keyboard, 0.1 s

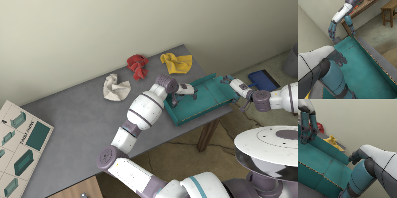R 422 1201 771, -16 92 34, -39 -38 84, 119, tips 21 -14 152, 30 130 153, 6 130 155. L 161 1202 711, 0 100 -1, -90 -1 -43, 111, tips 22 7 153, 30 -124 155, 6 -123 154. Base. Camera 2007, -3 85 52, 100 4 0

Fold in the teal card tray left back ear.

L> f9
